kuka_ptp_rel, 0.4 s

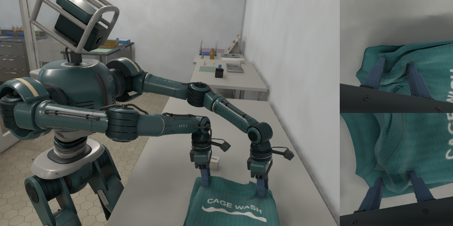R joints 91 -17 -108 60 88 -71 60, 479 157 892, 21 1 -98, 32 -95 5, 49. L joints 84 21 -96 45 86 -70 -152, 665 214 890, 20 0 -98, 3 -100 1, 42. Torso joints 401. Base. Camera 789 -610 1468, -49 79 -37, 84 54 3

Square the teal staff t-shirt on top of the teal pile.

R: PTP_REL {A1 -0.33, A2 -1.19, A3 0.12, A4 -1.28, A5 -0.03, A6 -0.32, A7 -0.06}
R: GRIP(59.9)
L: PTP_REL {A1 -0.19, A2 0.80, A3 0.47, A4 0.18, A5 0.37, A6 0.27, A7 -0.65}
L: GRIP(52.1)
